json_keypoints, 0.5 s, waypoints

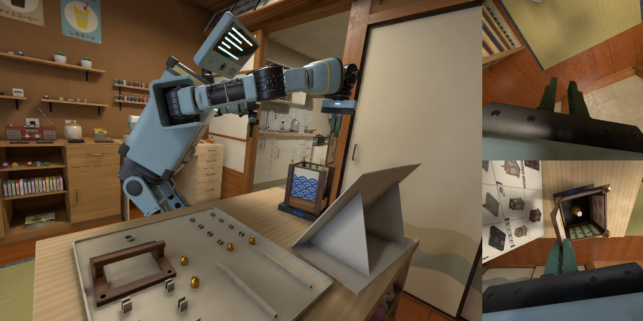R 639 -275 329, 0 -1 -100, -79 62 -1, 4. L 380 434 240, 0 0 -100, -1 100 0, 20. Base. Camera 265 -1092 360, 4 98 -19, 100 -2 9
{"right": {"points": [638.6, -274.1, 449.4, 648.2, -282.5, 329.5, 629.4, -267.8, 329.4]}, "left": {"points": [380.0, 433.4, 359.7, 380.0, 453.6, 239.7, 380.3, 413.7, 239.6]}, "base": [0.0, 0.0, 0.000]}

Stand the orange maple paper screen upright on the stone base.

{"right": {"points": [638.5, -274.1, 435.5, 646.4, -281.3, 315.6, 630.6, -269.0, 315.5]}, "left": {"points": [380.0, 433.3, 359.3, 379.8, 453.5, 239.3, 380.1, 413.7, 239.2]}, "base": [-0.1, 0.0, 0.000]}
